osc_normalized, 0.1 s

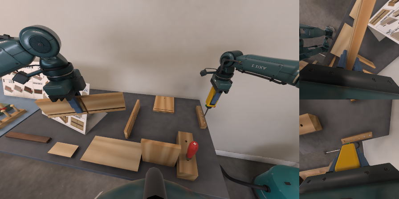R 571 -317 202, 0 0 -100, 99 -14 0, 42. L 381 259 296, 0 0 -100, 98 17 0, 15. Base. Head 2 39. Camera 115 3 553, 78 3 -63, 4 -100 0

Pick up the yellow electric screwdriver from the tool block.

[-0.003, 0.000, 0.004, 0.000, 0.000, 0.000, 0.42, 0.000, 0.000, 0.000, 0.000, 0.000, 0.000, 1.00, 0.000, 0.000, 0.000, 0.000, 0.000]
